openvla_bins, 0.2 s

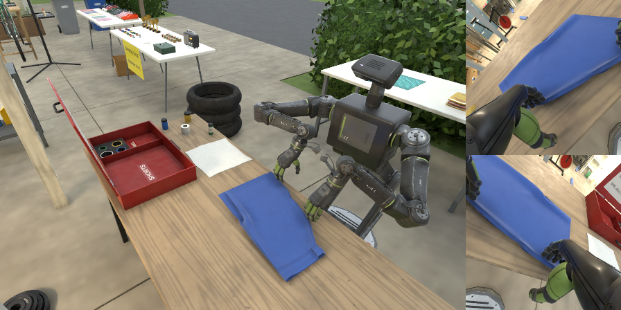R 258 95 1302, 17 75 63, -90 38 -21, 71, tips 15 4 124, 21 89 125, 4 90 125, -13 89 121, -27 90 109. L 339 219 1128, 18 75 63, 90 -38 20, 71, tips 15 -4 124, 21 -89 125, 4 -90 125, -13 -90 122, -27 -90 109. Base. Camera 890, 0 -81 -58

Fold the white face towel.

129 120 123 125 121 131 186 128 128 128 128 128 128 128 128 128 128 128 128 128 128 128 129 121 123 125 121 130 187 128 128 128 128 128 128 128 128 128 128 128 128 128 128 128 128 128 128
